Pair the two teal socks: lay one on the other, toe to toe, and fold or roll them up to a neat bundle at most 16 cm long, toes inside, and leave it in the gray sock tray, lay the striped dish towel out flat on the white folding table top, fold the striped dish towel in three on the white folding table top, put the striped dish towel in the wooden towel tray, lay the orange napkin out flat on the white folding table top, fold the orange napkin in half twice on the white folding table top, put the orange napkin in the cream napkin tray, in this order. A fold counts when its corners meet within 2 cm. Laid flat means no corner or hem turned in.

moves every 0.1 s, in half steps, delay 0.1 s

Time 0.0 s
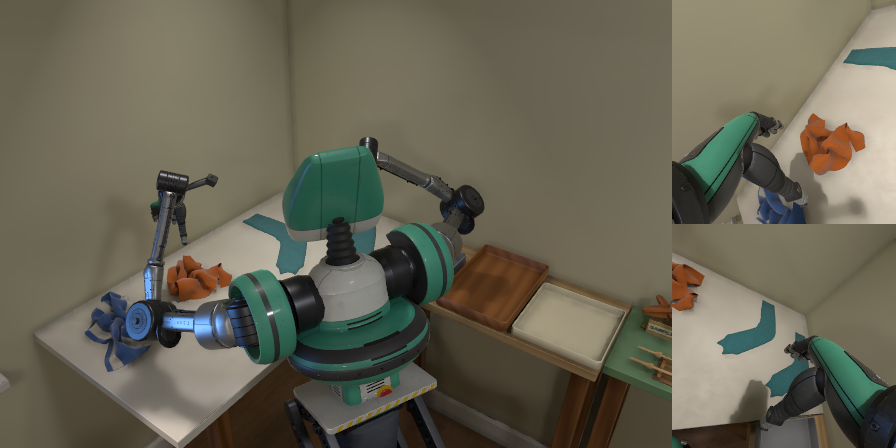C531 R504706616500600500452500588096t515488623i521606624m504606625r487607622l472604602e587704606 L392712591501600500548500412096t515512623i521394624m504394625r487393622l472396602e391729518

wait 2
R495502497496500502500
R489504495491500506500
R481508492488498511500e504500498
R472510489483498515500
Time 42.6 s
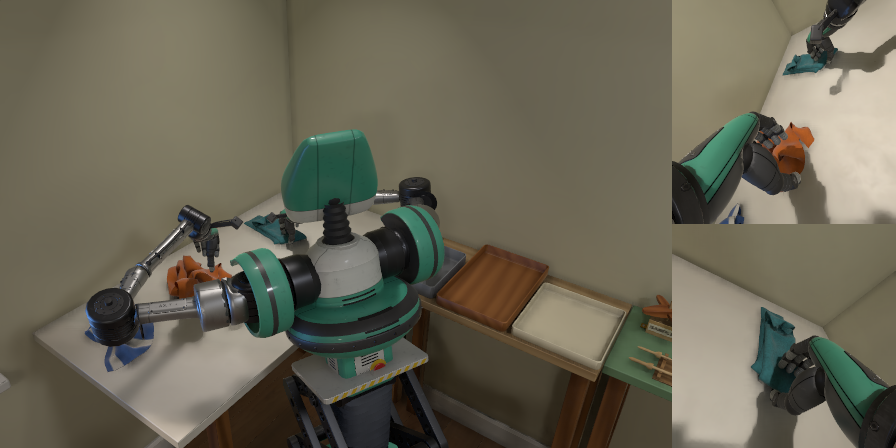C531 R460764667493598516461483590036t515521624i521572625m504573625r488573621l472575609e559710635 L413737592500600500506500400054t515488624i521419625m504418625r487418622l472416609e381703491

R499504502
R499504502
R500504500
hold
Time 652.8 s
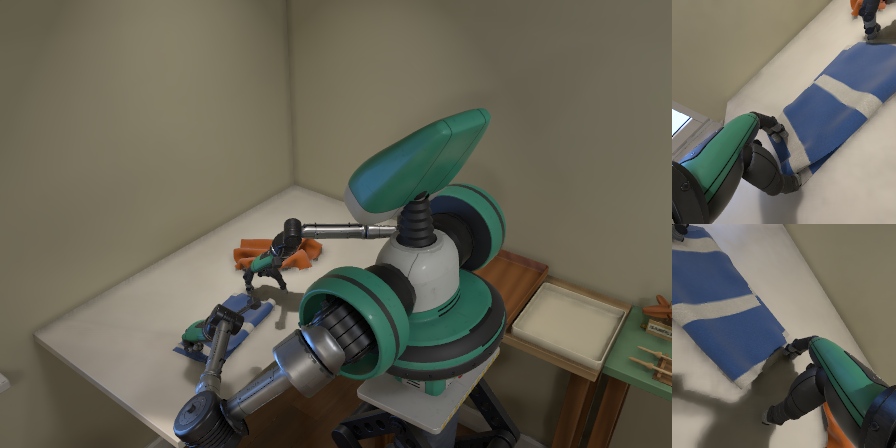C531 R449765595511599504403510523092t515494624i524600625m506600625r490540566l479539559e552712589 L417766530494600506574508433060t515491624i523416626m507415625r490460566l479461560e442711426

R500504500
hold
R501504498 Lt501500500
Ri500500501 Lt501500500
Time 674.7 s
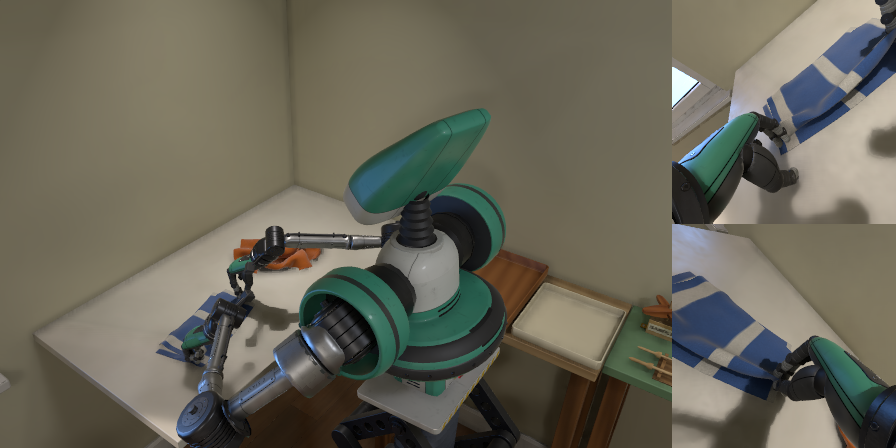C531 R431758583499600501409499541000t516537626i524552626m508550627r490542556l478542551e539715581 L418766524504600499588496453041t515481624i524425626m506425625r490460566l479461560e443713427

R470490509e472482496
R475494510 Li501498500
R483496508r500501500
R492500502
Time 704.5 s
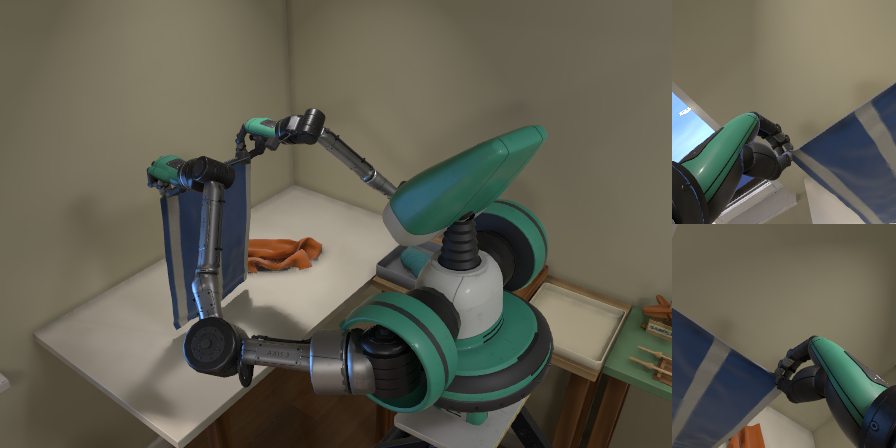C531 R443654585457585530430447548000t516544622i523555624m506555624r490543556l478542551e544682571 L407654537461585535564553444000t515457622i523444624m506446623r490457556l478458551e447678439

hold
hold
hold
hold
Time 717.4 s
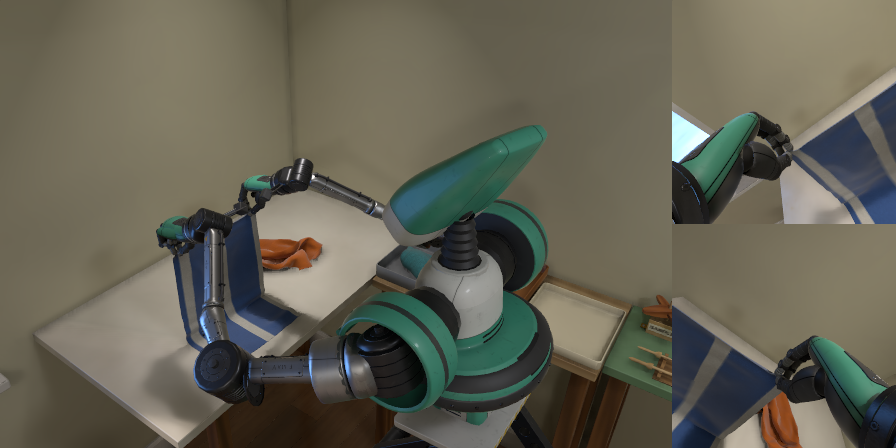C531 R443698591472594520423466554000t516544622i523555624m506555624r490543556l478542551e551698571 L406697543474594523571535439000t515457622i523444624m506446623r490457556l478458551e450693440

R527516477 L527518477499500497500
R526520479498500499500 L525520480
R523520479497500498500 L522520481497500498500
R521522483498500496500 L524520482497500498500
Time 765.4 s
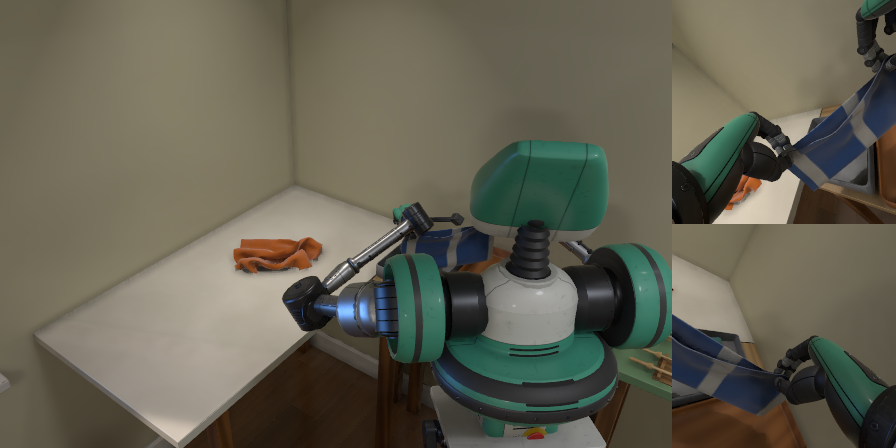C531 R604716605494594534482466592000t516541623i524555625m507556624r490543556l478542551e672713515 L552717591500594535502535406000t516460623i523445625m506445624r490457556l478458551e484707505

R521498545503478502500 L538500501503478499500
R523500546503478502500 L540502500503478502500
R524502547503478502500 L545504501503478502500
R523504546503478502500 L545504501503478502500
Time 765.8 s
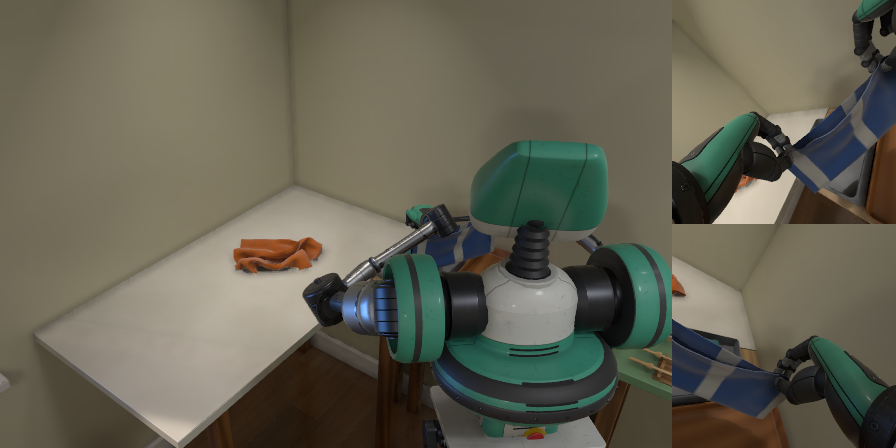C531 R609717616487593534465463586000t516541623i524555625m507556624r490543556l478542551e675709516 L561717592493593537519537409000t516460623i523445625m506445624r490457556l478458551e498710513

R518506542503478502500 L544504498502478501500
R513506539503478502500 L543504497503478499500e559496524
R510506535503478502500 L541506496503478499500
R508506532503478502500 L539506495503478502500
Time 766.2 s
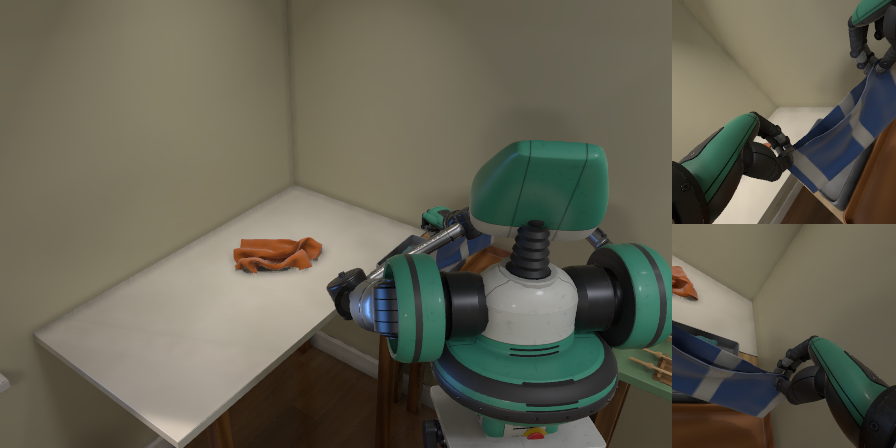C531 R611718624481592533454462580000t516541623i524555625m507556624r490543556l478542551e674706518 L569718591487592537532539413000t516460623i523445625m506445624r490457556l478458551e508710517

R508506529503478502500 L536508492502480501500
R505508525502480501500 L533508490502482501500
R501506520503482499500 L530508491502482501500
R499506513503486499500 L522506493502486501500
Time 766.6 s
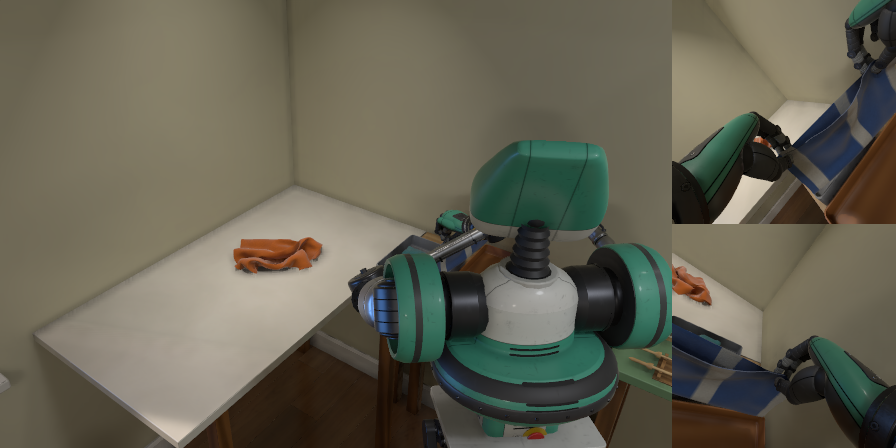C531 R612720630474592531441460570000t516541623i524555625m507556624r490543556l478542551e669703523 L577720590481591536545540421000t516460623i523445625m506445624r490457556l478458551e522710520

R499504509502490501500 L515504495500490500500
R498502503
R499498502500498500500
R500498500 L498500499
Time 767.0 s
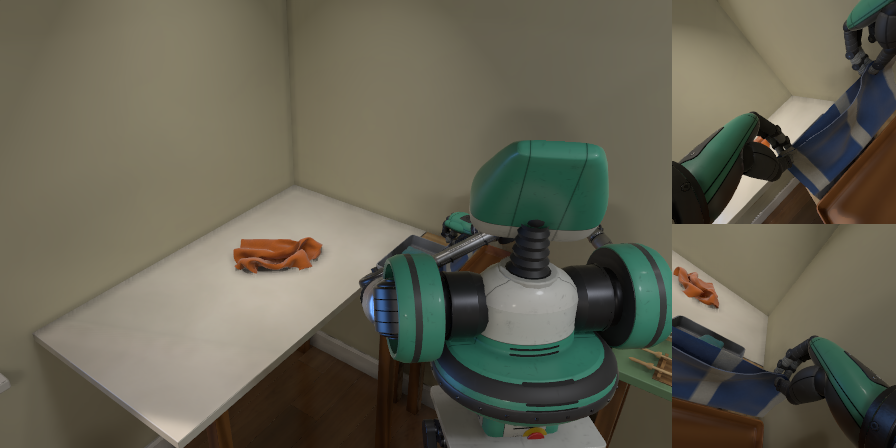C531 R612720632472591530438459567000t516541623i524554625m507556624r490543556l478542551e667703524 L579721589479591535549540423000t516460623i523445625m506445624r490457556l478458551e526709520

hold
hold
hold
hold
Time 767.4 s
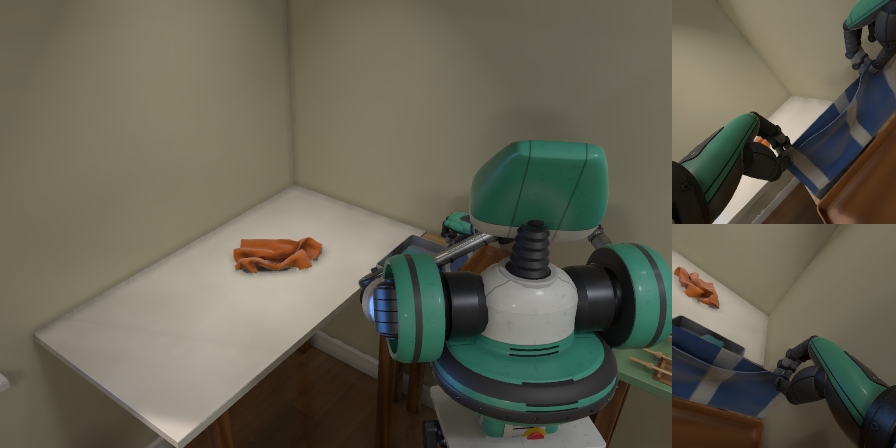C531 R612720632472591530438459567000t516541623i524554625m507556624r490543556l478542551e667703525 L579721589479591535549540423000t516460623i523445625m506445624r490457556l478458551e526710520

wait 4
R502504497 L502504497
R504512493 L504508493
R508518491 L507514490
R512522489 L508520488
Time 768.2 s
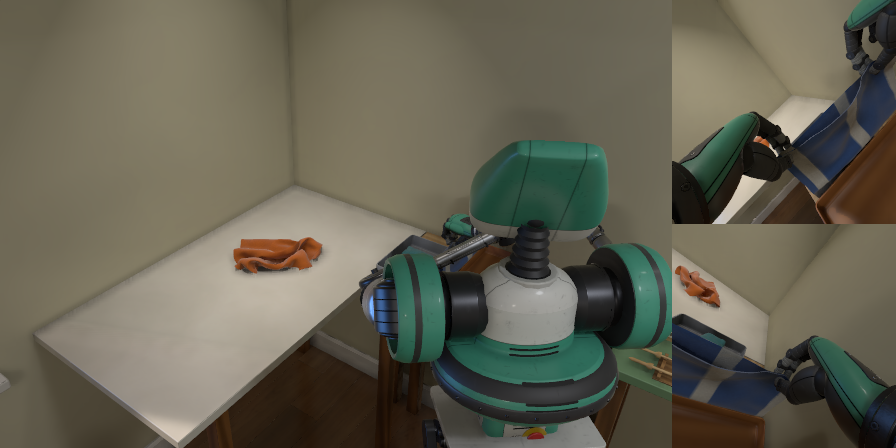C531 R613722631472591530438459567000t516541623i524554625m507556624r490543556l478542551e668704524 L580722588479591535549540423000t516460623i523445625m506445624r490457556l478458551e526710520

R511524490 L508524488
R508528491 L507524490
R507528493e511506490 L507526493499500502500
R507528493 L508528495
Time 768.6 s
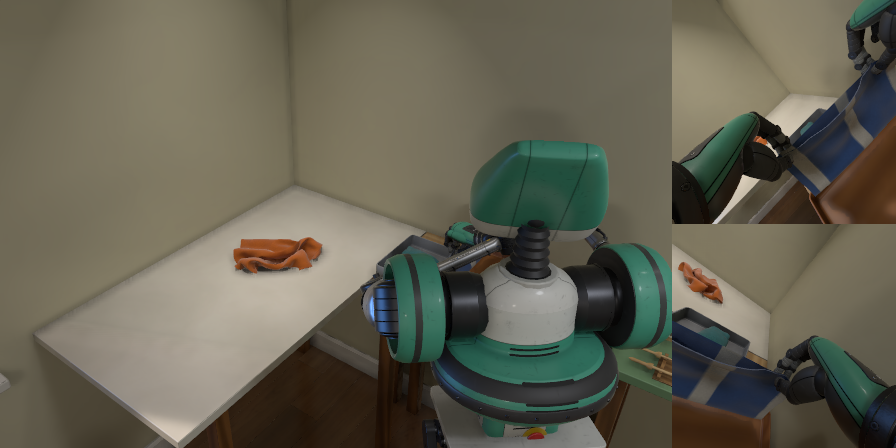C531 R615728629472591530438459567000t516541623i524555625m507556624r490543556l478542551e669706521 L581728586479591535549540423000t516460623i523445625m506445624r490457556l478458551e527713518

R509526494 L509528494e502504497
R509526494 L510526492
R511524490498500499500 L511524490
R512522489497500498500 L512522489498500499500
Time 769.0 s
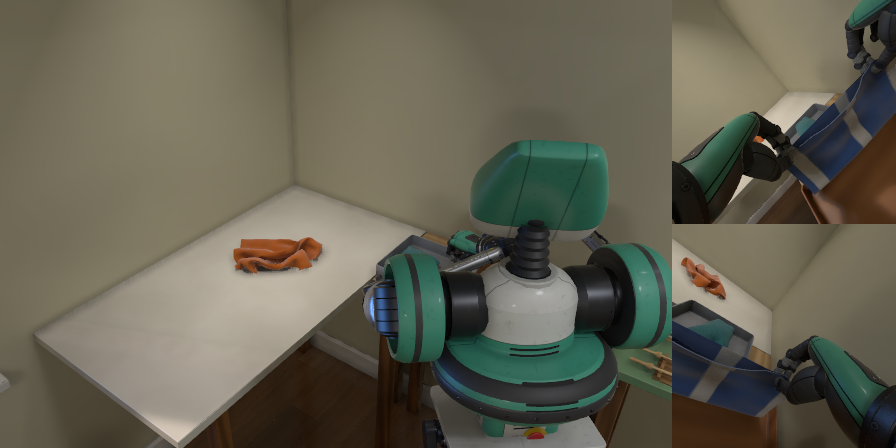C531 R617734627472591530438459567000t516541623i524554625m507556624r490543556l478542551e671708519 L583734585478591534548541422000t516460623i523445625m506445624r490457556l478458551e528714517

R515520488 L515520488497500498500
R516520486497500498500 L518518488497500498500
R517516485 L519518486497500498500
R517516485498500496500 L518516483497500498500
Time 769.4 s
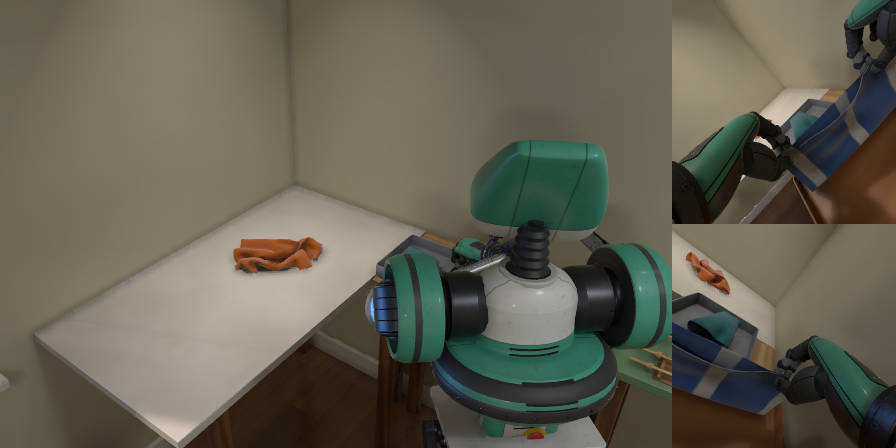C531 R620738625474592528437462568000t516541623i524554625m507556624r490543556l478542551e673709517 L587738582479592532549538422000t516460623i523445625m506445624r490457556l478458551e530716516

R519516486498500496500 L518516483497500498500e509498501
R520516484497500498500 L520516484497500498500e506488509
R519516486495500497500 L519514486497500498500e505486510
R517516485496500495500 L519514486495500497500e505486510
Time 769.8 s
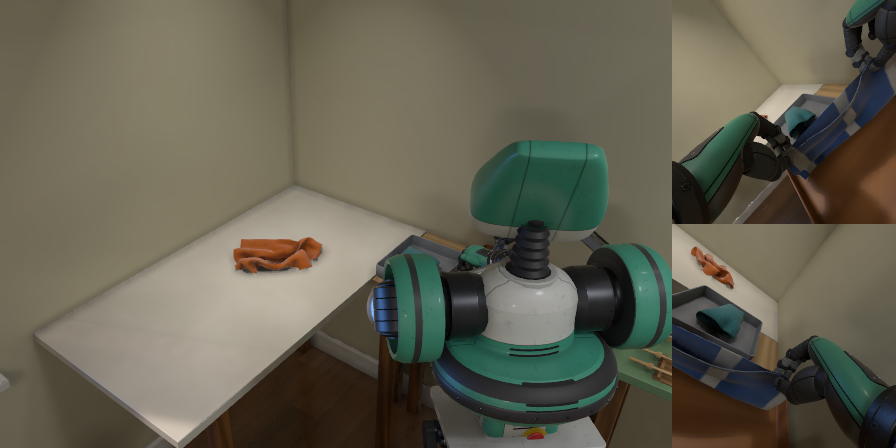C531 R625743621476594525436465569000t516541623i524554625m507556624r490543556l478542551e677710514 L592742578481594530549535421000t516460623i523445625m506445624r490457556l478458551e533715517

R517516485496500495500 L517516485493500496500e505484510
R517516485493500496500 L517516485493500496500e506484509
R518516488493500496500 L517516485493500496500e507486507
R518518488494500494500 L517518485493500496500e507486507
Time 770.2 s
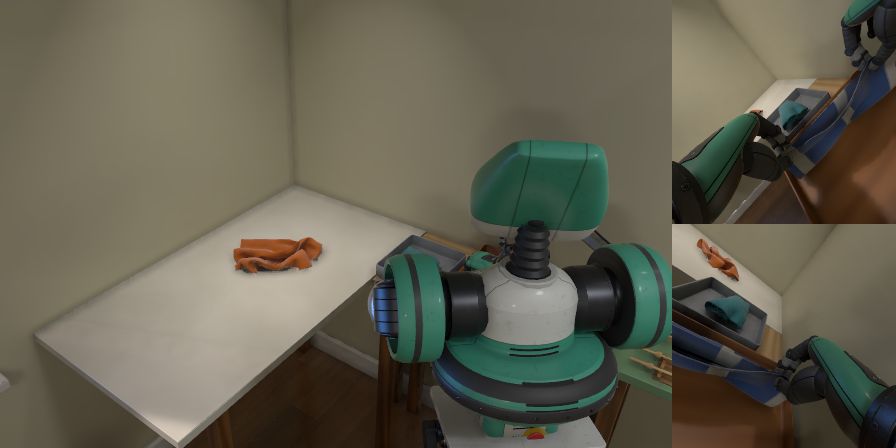C531 R628746618479595522435470570000t516541623i524554625m507555624r490543556l478542551e679710512 L595746575484595526550531419000t516460623i523445625m506445624r490457556l478458551e534712518

R518518488494500494500 L518518488493500496500e506486509
R518518488494500494500 L517518489492500495500e506486509
R516520486494500494500 L515518488492500495500e506486509
R513518487494500494500 L515518488492500495500e506486506
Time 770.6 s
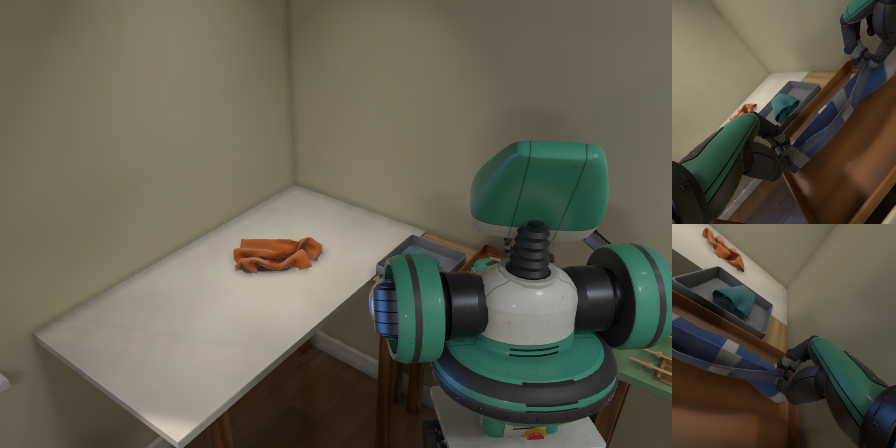C531 R632750615484597518434475571000t516541623i524554625m507555624r490543556l478542551e680710511 L599750573487597521551525418000t516460623i523445625m506445624r490457556l478458551e535709520

R512518489492500495500 L515518488492500495500
R513516492493500496500 L512516489493500496500
R509514494496500495500 L510512492495500497500
R508510495 L506508494497500498500
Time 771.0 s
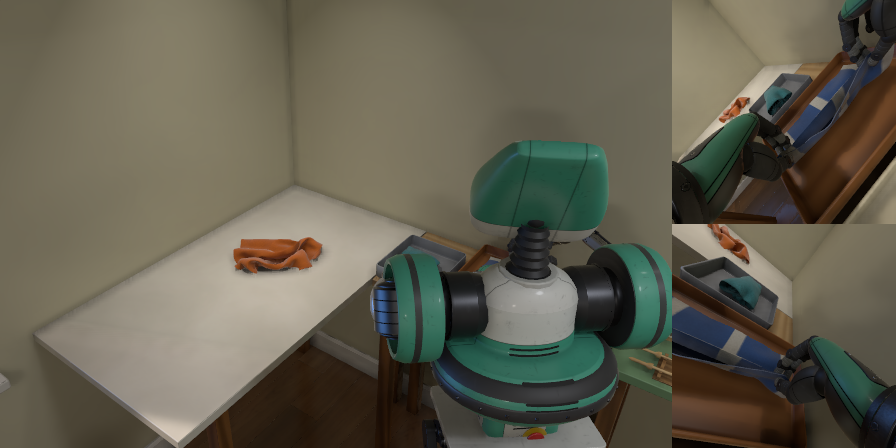C531 R635754613487598514433481572000t516541623i524554625m507555624r490543556l478542551e681710510 L602754570490598516552519417000t516460623i523445625m506445624r490457556l478458551e537708520

R505504496498500499500 L502504497
hold
L500500500
hold
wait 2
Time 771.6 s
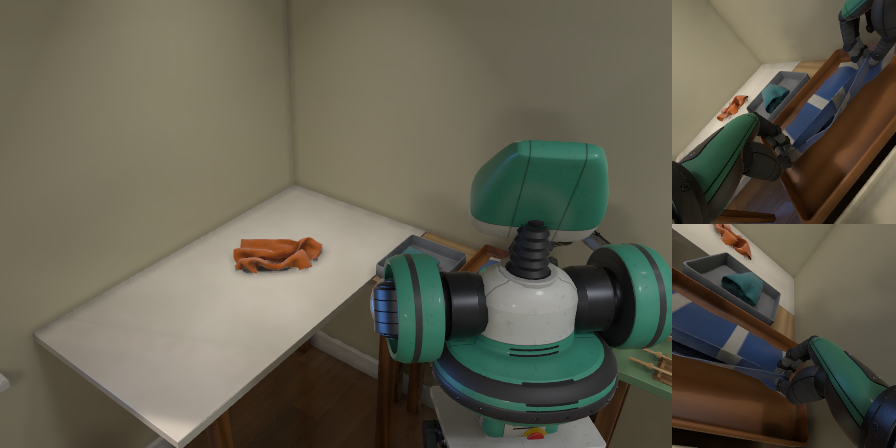C531 R636755612488598513433483572000t516541623i524554625m507555624r490543556l478542551e681710510 L603755570491598515552517417000t516460623i523445625m506445624r490457556l478458551e538709520

R501500498 L501500498
R503502495498500499500 L504504498498500499500
R507506493497500498500 L506506494497500498500
R507506493498498496500 L506508494497500498500
R507506493 L508508495497500498500
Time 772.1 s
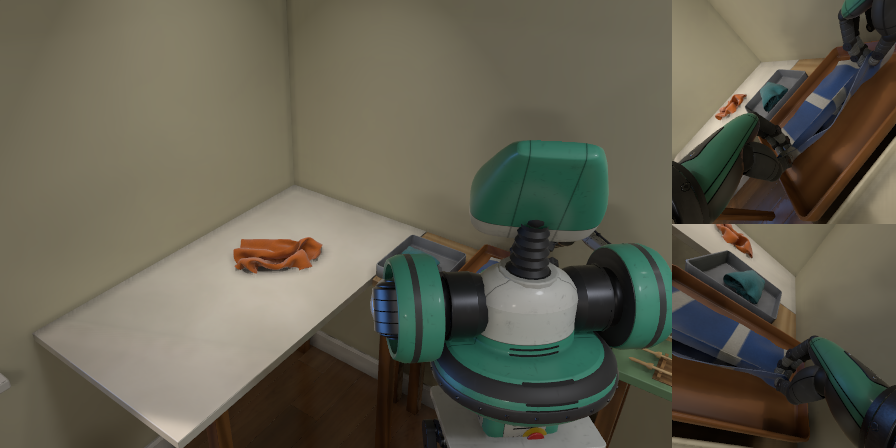C531 R637756611489599511433484572000t516541623i524554625m507555624r490543556l478542551e682710509 L604756569492599513553516416000t516460623i523445625m506445624r490457556l478458551e538709519

R508506491497500498500 L509508494498500496500
R508508491497500498500 L509508494498500496500e503496502
R507506493497500498500 L508508495
R507508493497500498500 L508508495497502498500e504490505
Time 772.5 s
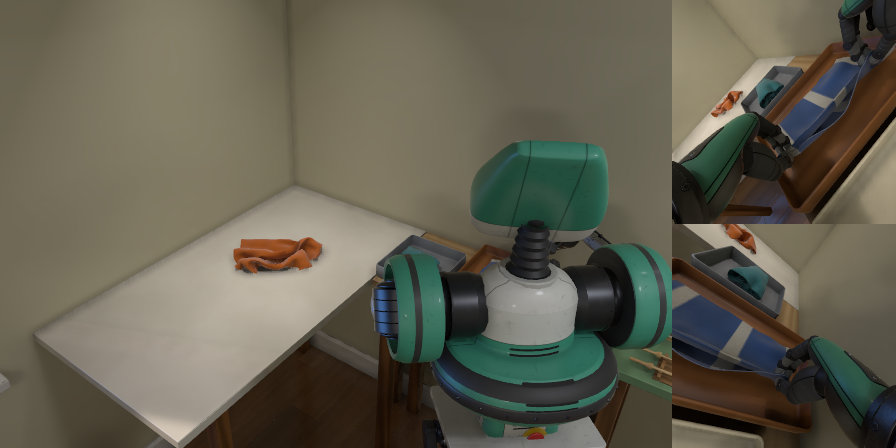C531 R639758610491599510432487572000t516541623i524554625m507555624r490543556l478542551e683710509 L605758568494599511553513416000t516460623i523445625m506445624r490457556l478458551e539710519

R510508492498500496500 L507508493
R511508490498500496500 L507508493497500498500
R510506492497500498500 L507510493497500498500
R506508494497500498500 L505510496497500498500
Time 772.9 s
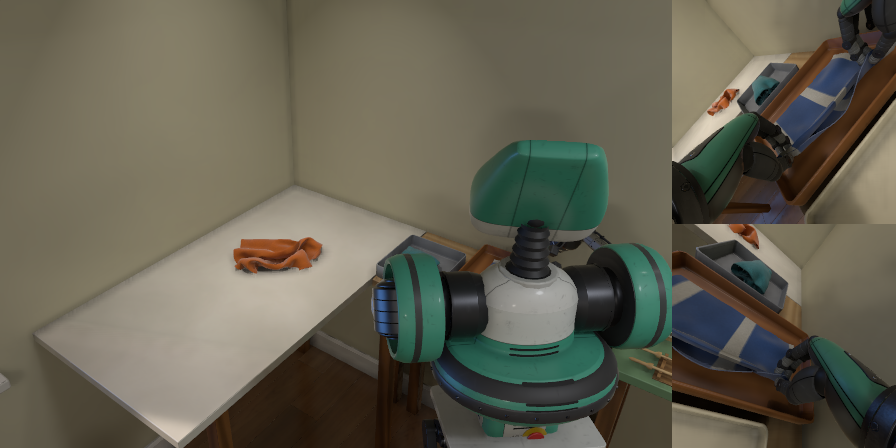C531 R641760608493599508432490573000t516541623i524554625m507555624r490543556l478542551e684709508 L607760566495599509553510416000t516460623i523445625m506445624r490457556l478458551e540709519

R503510499 L502510497497500498500
R499510502498500499500 L500510500497500498500
R496508502498500499500 L496508502
R495506504499500497500 L496506502
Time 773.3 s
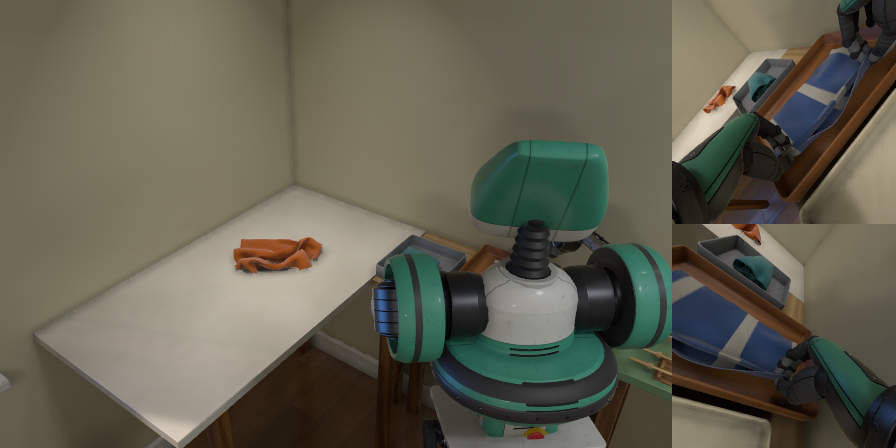C531 R642762608494600506432492573000t516541623i524554625m507555624r490543556l478542551e683710508 L608762566497600507553508415000t516460623i523445625m506445624r490457556l478458551e541710518

R495506504499500497500 L499504502498500499500
L499504502
hold
hold
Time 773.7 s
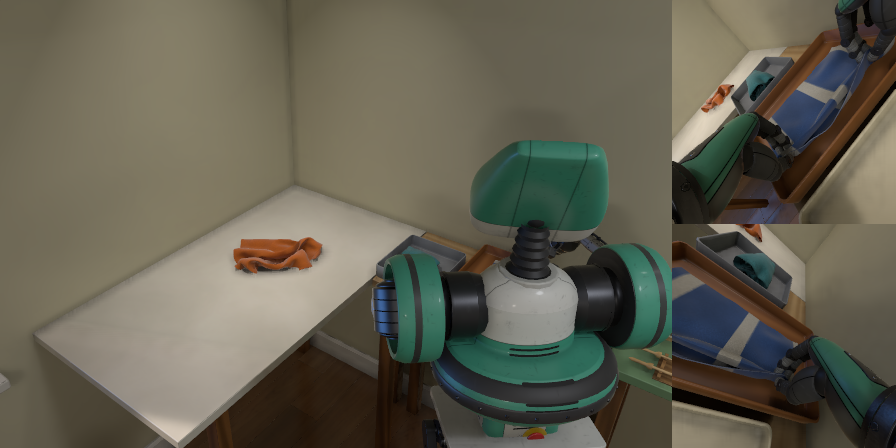C531 R641763608496600505432493573000t516541623i524555625m507555624r490543556l478542551e682710509 L607763566497600506553507415000t516460623i523445625m506445624r490457556l478458551e540710518

hold
R496494502501500503500 L496490502503500502500e498490506
R493484507504500505500 L492480505505498503500
R488472511507500507500 L490472508508498505500
R485466512507500507500 L487468508510500507500
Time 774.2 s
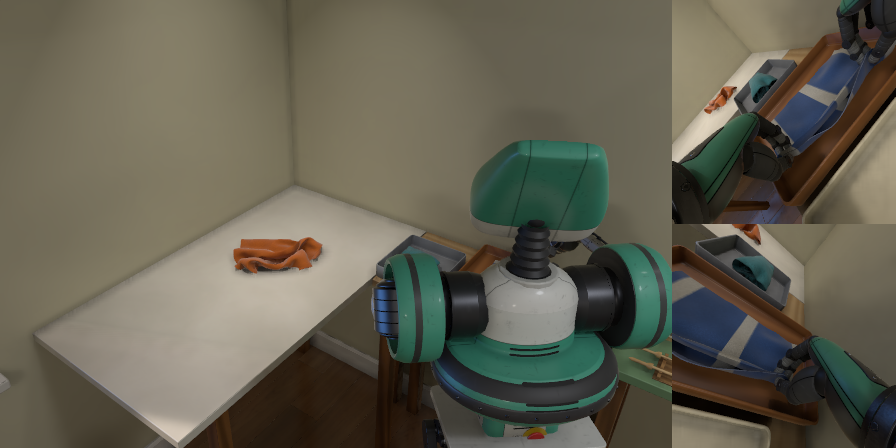C531 R640761609493600507432490573000t516541623i524555625m507555624r490543556l478542551e682710509 L606761567495600509553510416000t516460623i523445625m506445624r490457556l478458551e540708520

R484464514509500508500 L485464509510500507500
R483464515509500508500 L483464511510500507500
R483466515507500507500 L485466512508500505500
R482466517507500507500 L484466514508500505500
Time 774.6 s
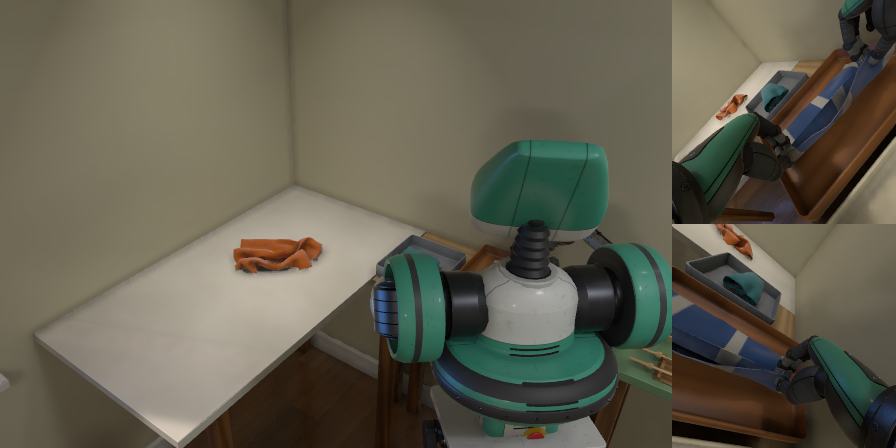C531 R637754612488598513433483572000t516541623i524555625m507555624r490543556l478542551e682709509 L603754569491598515553518417000t516460623i523445625m506445624r490457556l478458551e538706521

R480468516507500507500 L480466516508500505500
R479466515507500507500 L479468515508500505500
R479466515507500507500 L479468515508500505500e485480512
R479468515507500507500 L479470515508500505500
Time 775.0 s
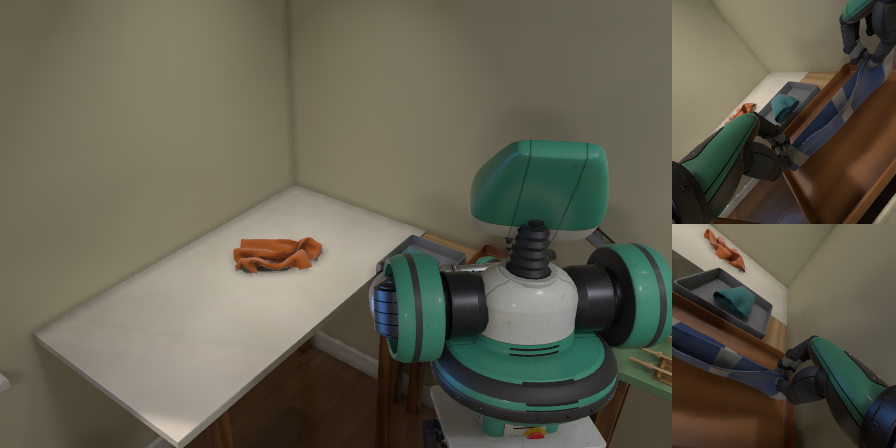C531 R631746616482597518434474570000t516541623i524555625m507555624r490543556l478542551e680709512 L598746573487597522552526418000t516460623i523445625m506445624r490457556l478458551e534702524

R479470515507500507500 L477470516508500505500
R477470516507500504500 L477470516507500504500
R476470518507500504500 L476470518507498504500
R475472520506500506500 L475472517505500503500
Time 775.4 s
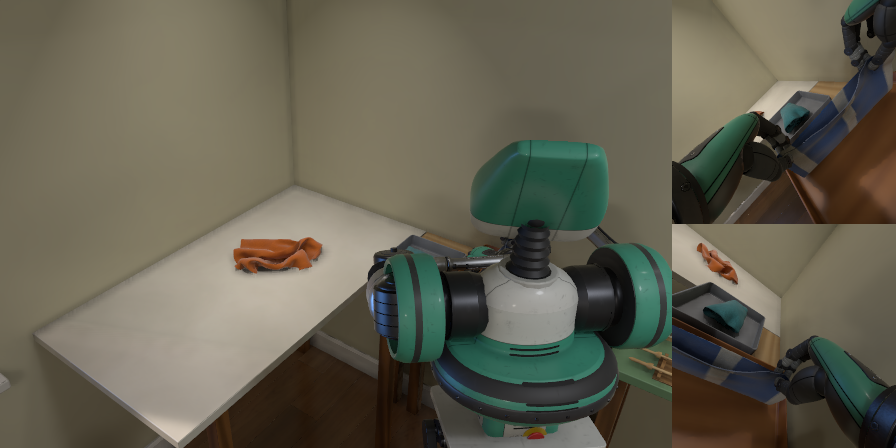C531 R627739620478595523435468569000t516541623i524555625m507555624r490543556l478542551e677709514 L593740577483595528551532420000t516460623i523445625m506445624r490457556l478458551e531699525

R475474520504500505500 L474474519505500503500
R475474520505500503500 L474474521507500504500
R475474520505500503500 L475474520507500504500
R476472518504500505500 L475472520505500503500
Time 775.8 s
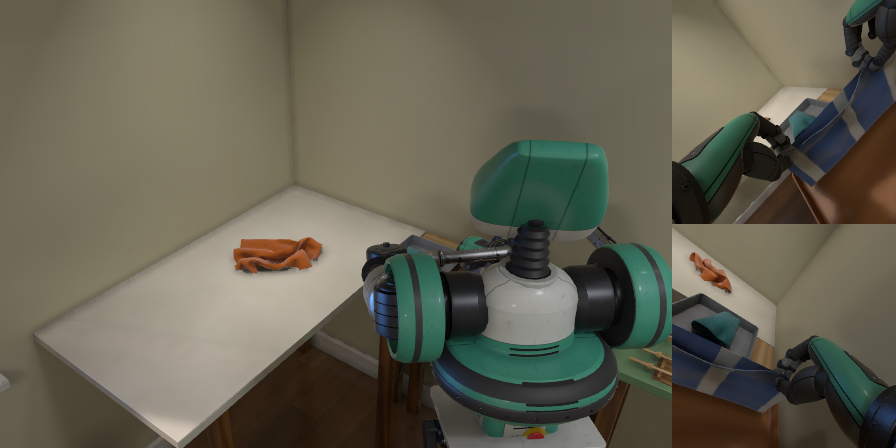C531 R622734624475593526436464568000t516541623i524555625m507555624r490543556l478542551e674708517 L588735581481593531550536421000t516460623i523445625m506445624r490457556l478458551e527697526

R476470518505500503500 L476470518503500502500
R477468516503500502500 L477470516503500502500e481478507
R480470516502502501500 L480470513
R482472512 L482472512
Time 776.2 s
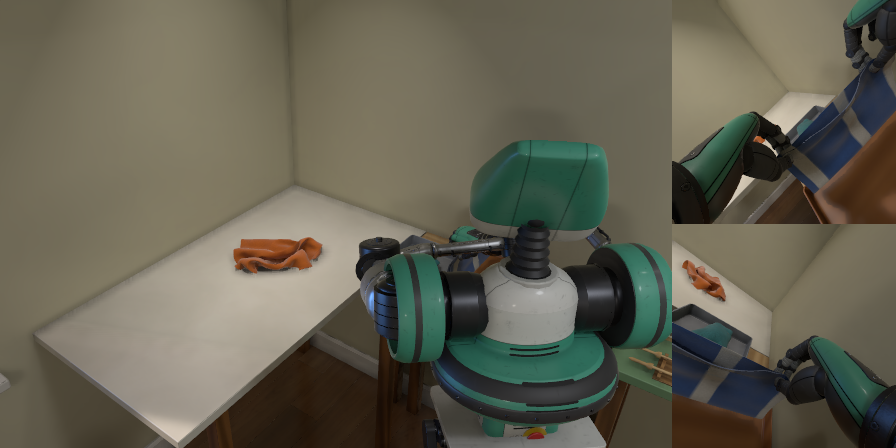C531 R617728628473592529437460567000t516541623i524555625m507555624r490543556l478542551e670706521 L583728585479592534549540422000t516460623i523445625m506445624r490457556l478458551e523693527

R487478508502500501500 L486478510
R491484506 L491484506502500501500
L496492502
hold
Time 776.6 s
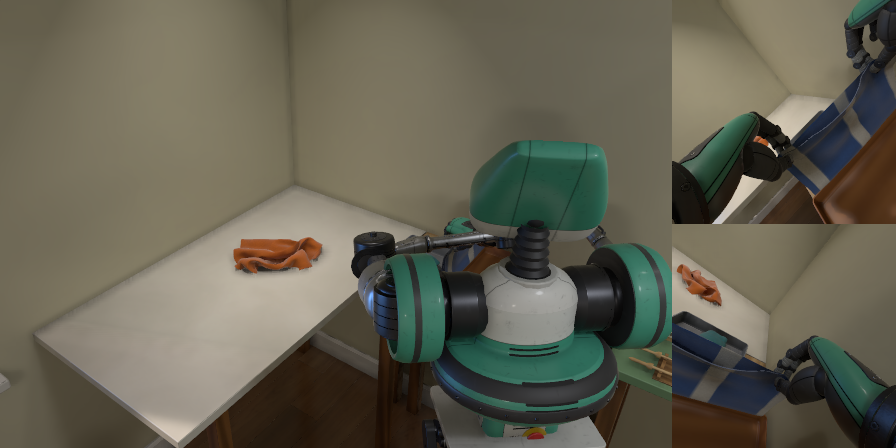C531 R613723630472591529437460567000t516541623i524555625m507555624r490543556l478542551e668704523 L580723587479591535549541423000t516460623i523445625m506445624r490457556l478458551e520691528

R500498500
hold
hold
hold
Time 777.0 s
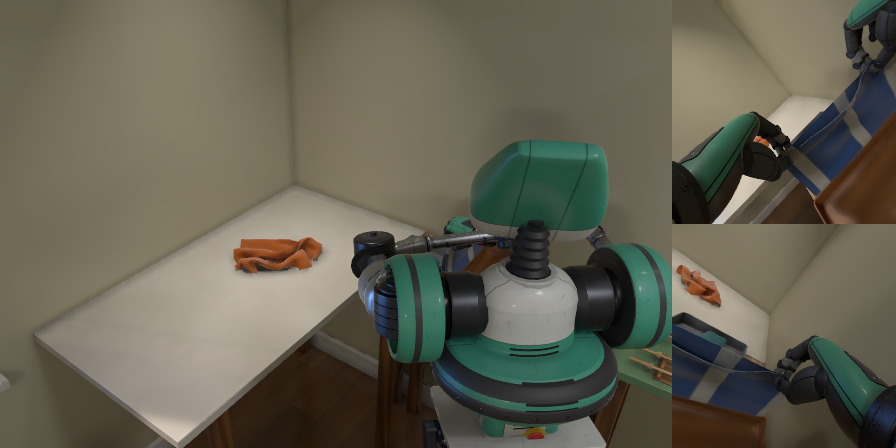C531 R613723631472591530437460567000t516541623i524555625m507555624r490543556l478542551e668704523 L580723587479591535549541423000t516460623i523445625m506445624r490457556l478458551e520691528

hold
hold
hold
hold
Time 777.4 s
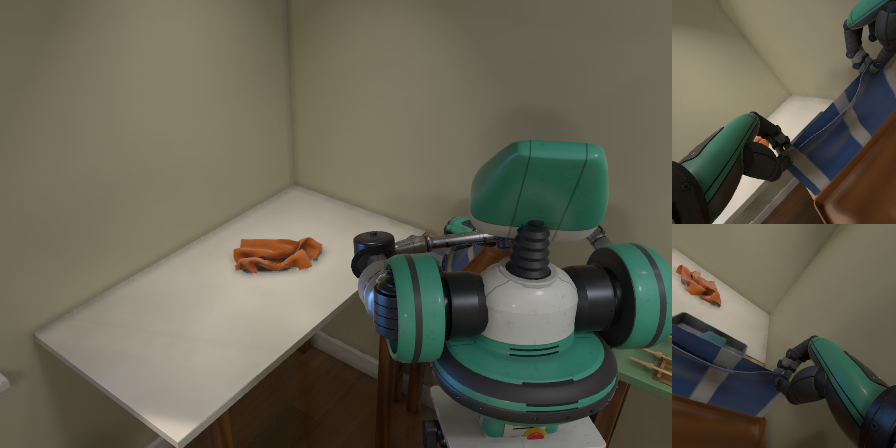C531 R613723631472591530437460567000t516541623i524555625m507555624r490543556l478542551e668704523 L580723587479591535549541423000t516460623i523445625m506445624r490457556l478458551e520691528

hold
hold
hold
hold
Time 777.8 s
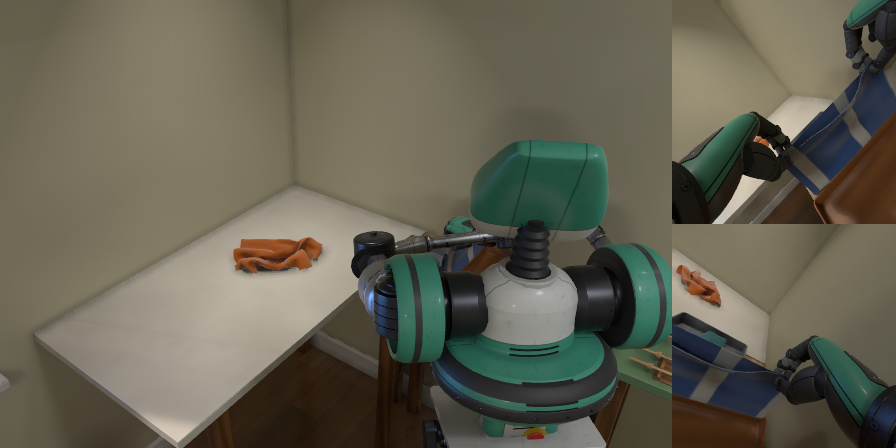C531 R613723631472591530437460567000t516541623i524555625m507555624r490543556l478542551e668704523 L580723587479591535549541423000t516460623i523445625m506445624r490457556l478458551e520691528

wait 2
R500506500 L497504501
R497512501 L497512501
R497518501 L496520502
R497522501 L497526501
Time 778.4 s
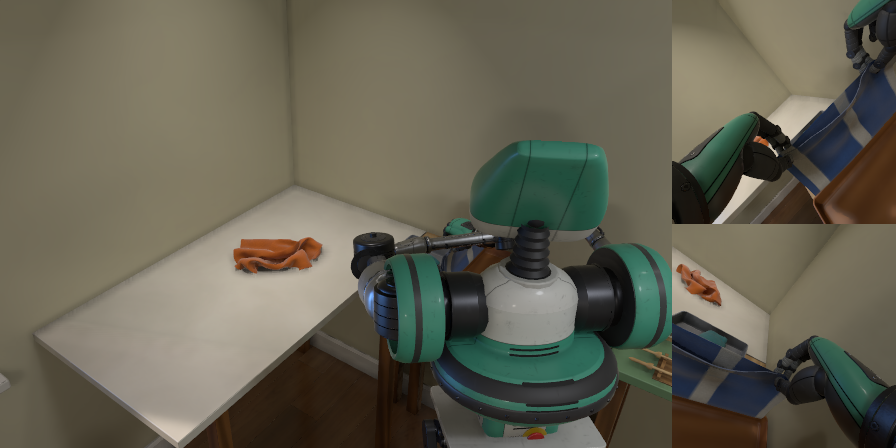C531 R613725631472591530437459567000t516541623i524555625m507555624r490543556l478542551e668705523 L580725588479591535549541423000t516460623i523445625m506445624r490457556l478458551e520691528

R498526499e502504497 L500528500
R501526498 L501526498
R504524498 L504524498498500499500
R506522494 L506522494
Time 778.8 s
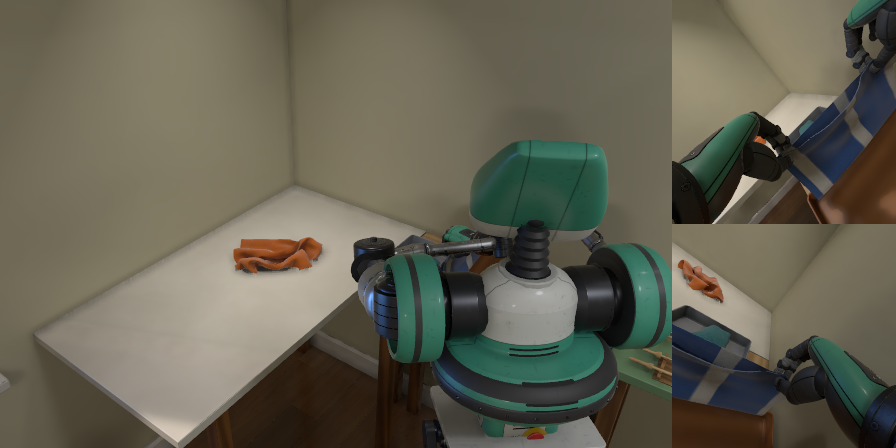C531 R613731630472591529437460567000t516541623i524555625m507555624r490543556l478542551e668706522 L580732588479591534549540423000t516460623i523445625m506445624r490457556l478458551e521695527

R511520490498500499500 L511518490498500499500
R517518485 L516516486498500499500
R520514484498500499500 L520516484498500499500
R520512484497500498500 L520514484497500498500
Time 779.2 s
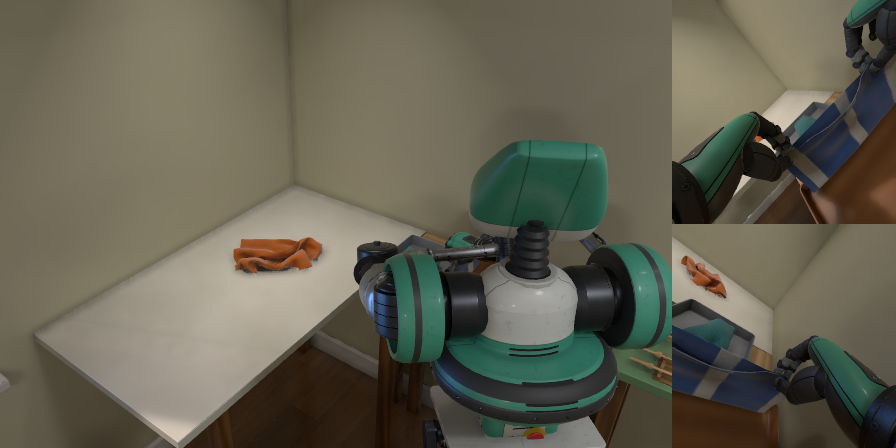C531 R616735628473592529437460567000t516541623i524555625m507555624r490543556l478542551e669708520 L582735586479592533549539422000t516460623i523445625m506445624r490457556l478458551e522696526

R520510484 L519510486e514500500
R519510486498500496500 L519510486498500499500
R520512484 L520510484498500499500
R520512484497500498500 L518512483497500498500
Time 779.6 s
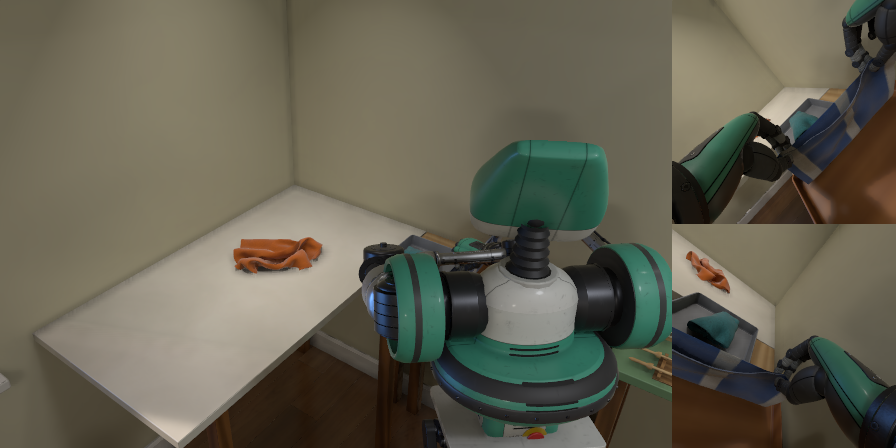C531 R621738625475593527436463568000t516541623i524555625m507555624r490543556l478542551e674709517 L587739582481593532549537421000t516460623i523445625m506445624r490457556l478458551e527698526

R519512486497500498500 L519512486497500498500
R516512486497500498500 L519514486497500498500
R516514486495500497500 L518514488495500497500
R516514486496500495500 L516514486495500497500
